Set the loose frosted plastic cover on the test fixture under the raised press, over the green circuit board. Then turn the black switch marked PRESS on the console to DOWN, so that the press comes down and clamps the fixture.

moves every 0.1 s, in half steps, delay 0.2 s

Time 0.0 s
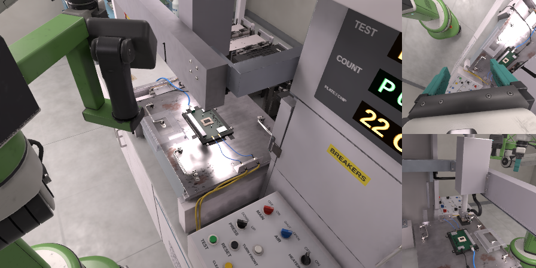C546 R437594407500600500529500596094e370573375

hold
R502504504
R502512511499502504494e504490501
R506530522498504509500e510478500
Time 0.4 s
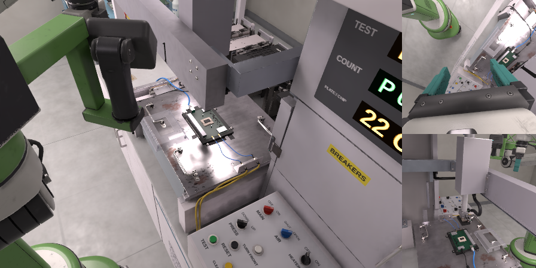C546 R437594407500600500529500596094e370572375

R510548530499506512491e516470502
R514568538500510513500e520466503
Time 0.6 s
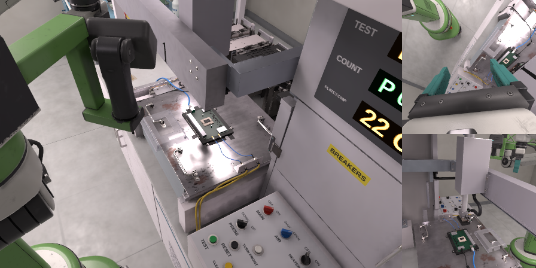C546 R437597410497600499530502595094e372570375

R515580546503514512490e523480512
R510590550508520509500e517516518
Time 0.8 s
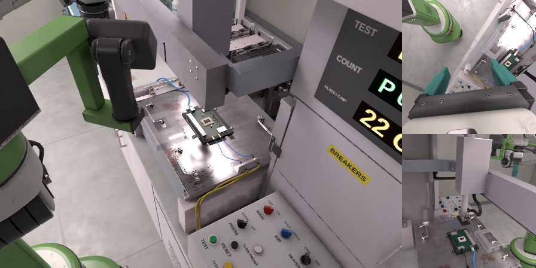C546 R438602412493600499532503595091e373569375

R504596548512526504500e501542516
R503600542517530500500e492554511
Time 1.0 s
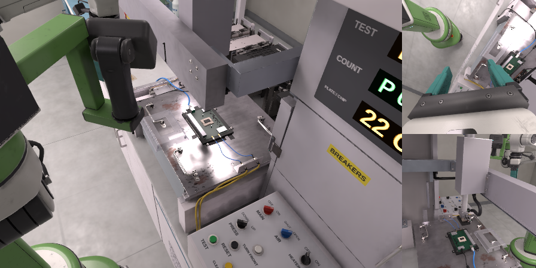C546 R440611418489599501537503593084e375566376

R507600540518530499500e488554506
R510600537520532497500e489558504
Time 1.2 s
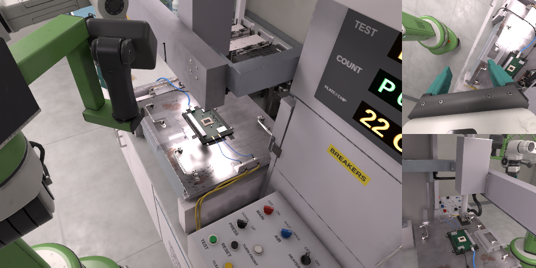C546 R440622423488599507547500588084e376571378

R511596536520532497497e488560503
R512596531516532495507e484562498
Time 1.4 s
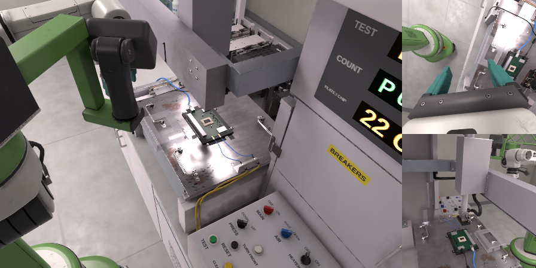C546 R441633427489598514556494582084e375576379

R511598526512530491490e484570495
R509596522506530485500e478578486
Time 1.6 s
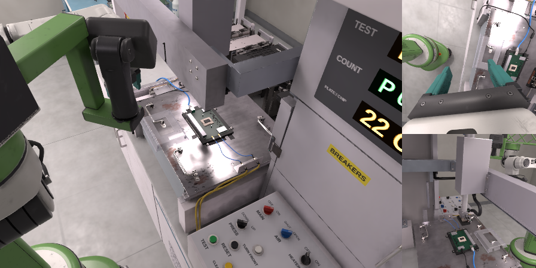C546 R442643431493597522566488575084e374582380

R510592517501528478490e477582480
R508592513497528478500e478590476
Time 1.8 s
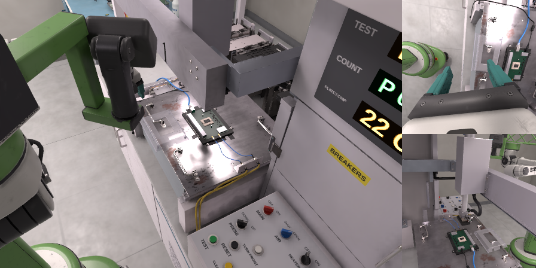C546 R444656434501597526575482564079e371593379

R507586510497528478496e484586475
R507586510497524478500e491582476
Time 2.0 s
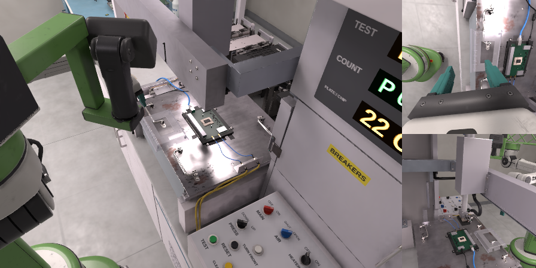C546 R445664435509597524578478558071e370598378

R506582512497520480500e500576480
R506570512498516486500e507560488
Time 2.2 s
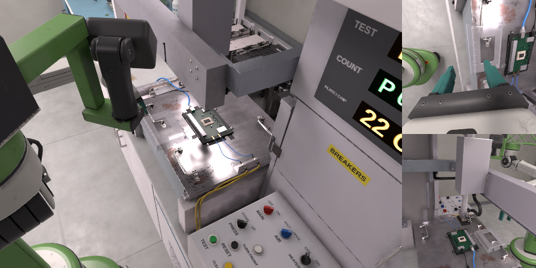C546 R445673436519596521582473551067e368607375

R508558506499510492500
R508538503
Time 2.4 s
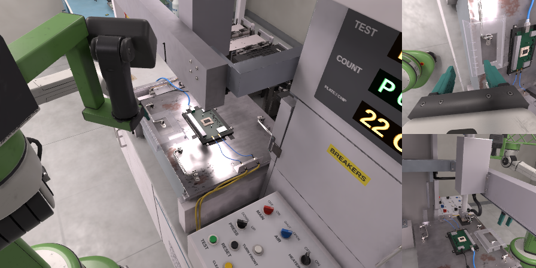C546 R446684438528594518583467544067e369618373

R505522504500500497503
R503510502500500500500
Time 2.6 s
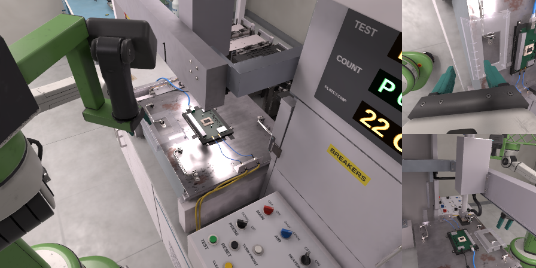C546 R447687438529594517584466543067e369620372

R502504501
R500500500500500500496
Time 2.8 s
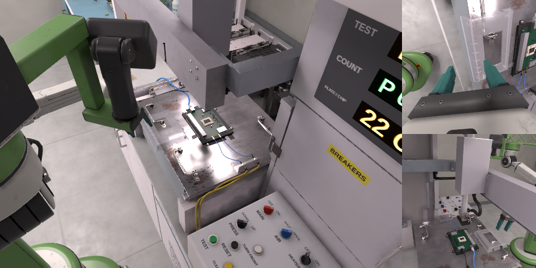C546 R447689438530594517583465543067e370622372

hold
hold
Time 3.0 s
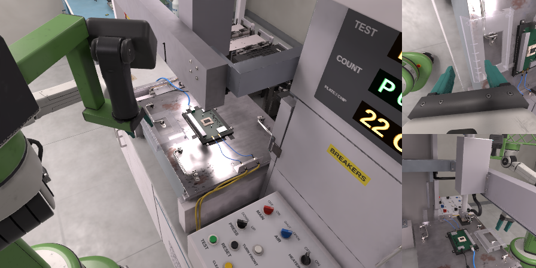C546 R448690439530594517584466543070e371623373

hold
hold
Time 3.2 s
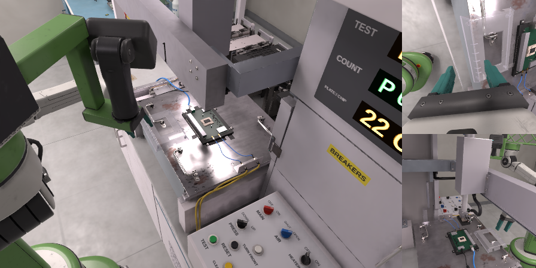C546 R447690439530594517584466543066e370623372

R505504504502500497500
R510508510504500491500
R518518516506498485500
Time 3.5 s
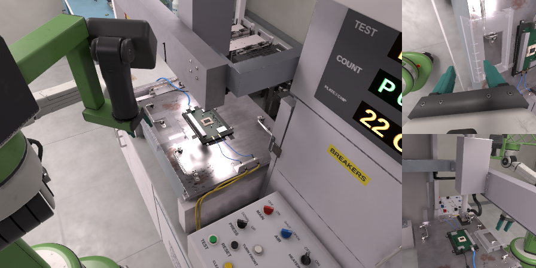C546 R447690439530594517584466543066e370623372

R524526521509498482503
R526528522508500483500
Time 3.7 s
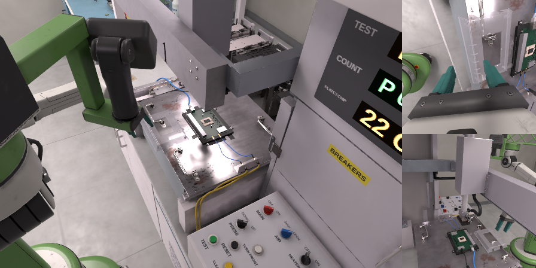C546 R449691440534592519582461542066e371627371

R524526518505500486500
R520524510
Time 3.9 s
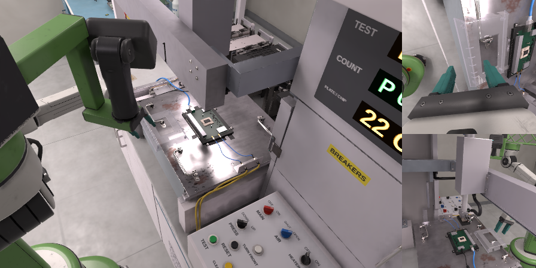C546 R451693442539590521579456542066e372629370

R514520505502500497496
R508514503
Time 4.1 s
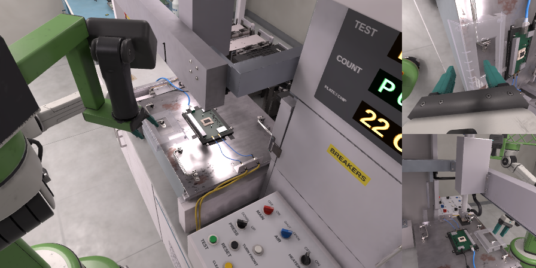C546 R454697444544587523577451541069e374634370

R503508502
R502502501500500500505
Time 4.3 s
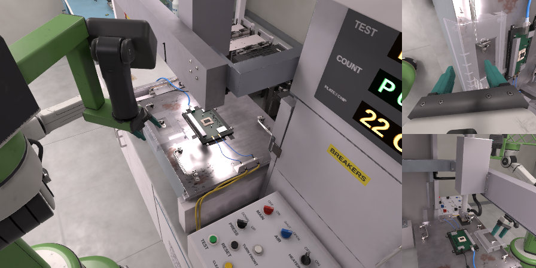C546 R455698444544587523576450541069e375635370

R500500500500500500514
hold
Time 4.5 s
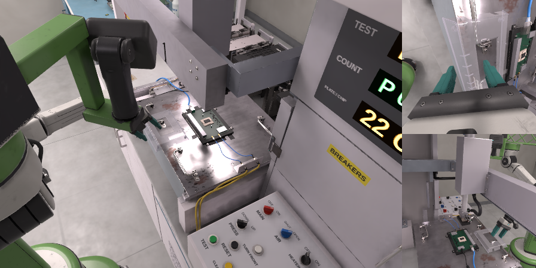C546 R456700445545586523576450540064e376636370

R498500499500500500460
R500500500500500500460
R500500500500500500460
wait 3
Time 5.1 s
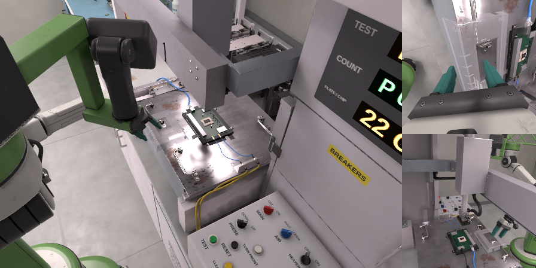C546 R456700445545586523576450540064e376636370

hold
R501498498500500500460
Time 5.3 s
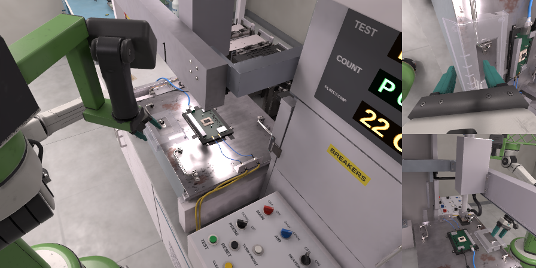C546 R456700445545586523576450540059e376636370

R500498500500500500460
R500498500500500500490
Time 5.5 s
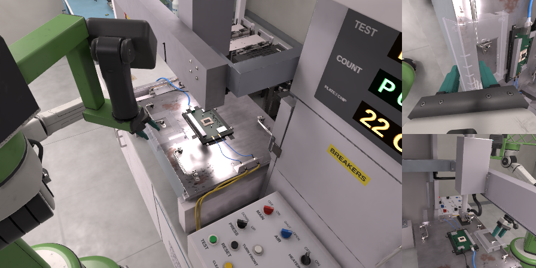C546 R456700445545586523576450540047e376636370

R500500500500500500490
R500500500500500500490
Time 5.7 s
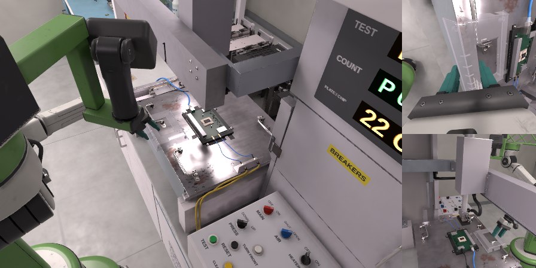C546 R456700445545586523576450541046e376636370

hold
hold
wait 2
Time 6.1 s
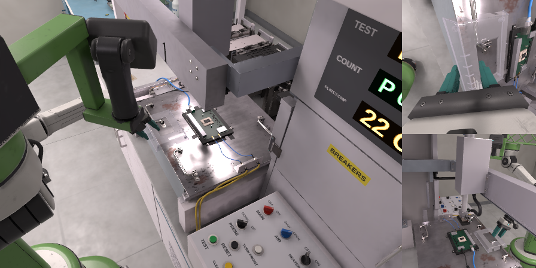C546 R456700445545586523576450540046e376636370

hold
R500490500
R500478500e494482505
R500466500
R500460500
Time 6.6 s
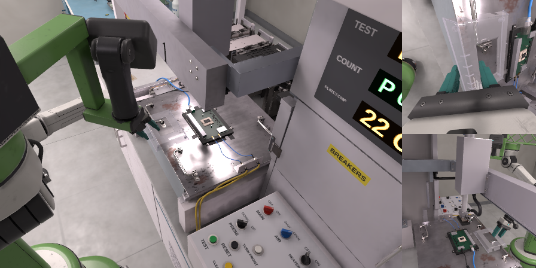C546 R456699445545586523576450541046e376636370

R500462500
R499472502
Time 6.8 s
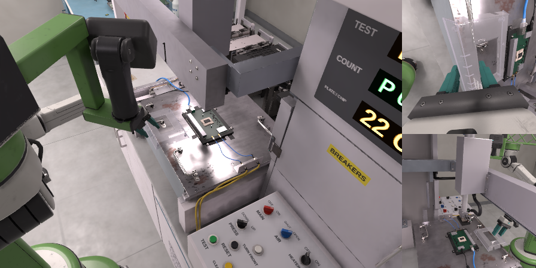C546 R456696445544587523577450540046e375633371

R500486500
hold
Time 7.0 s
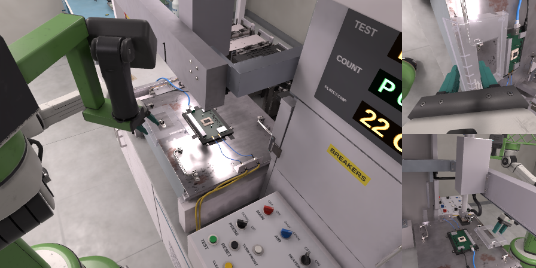C546 R456692445544587523576450540046e374631371

hold
hold
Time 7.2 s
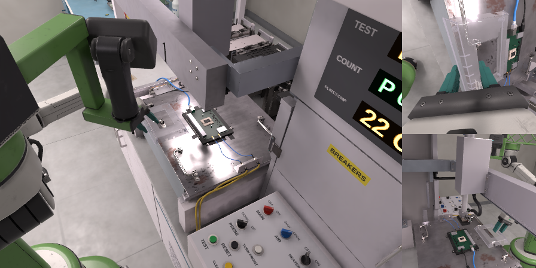C546 R456690445544587523576450541046e374630371

R510498503
R524498505501500498500
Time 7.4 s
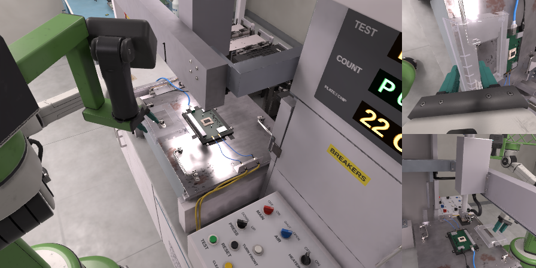C546 R456690445544587523576450541046e374630371

R543498510
R559498515502498497500
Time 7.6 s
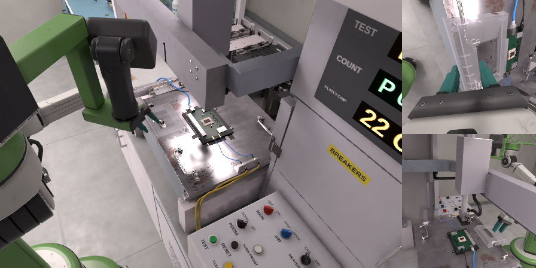C546 R458690445545586523576450540046e375630372

R571500516e545498534
R576502515502500497500e549496535
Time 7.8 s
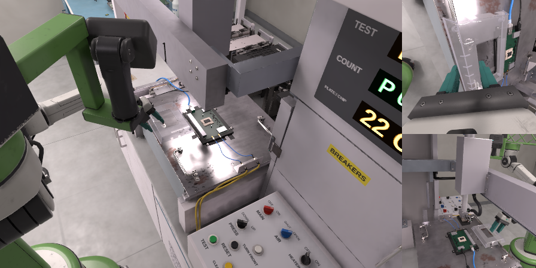C546 R462690446545586524576449540046e377631373

R578502513502500497500
R580500513502500497500
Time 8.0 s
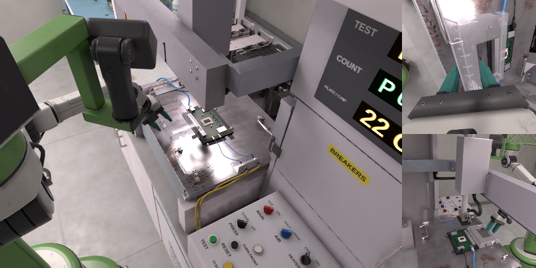C546 R472690448546585524575448540046e385630379

R581500516502500497500
R580498517502500494500
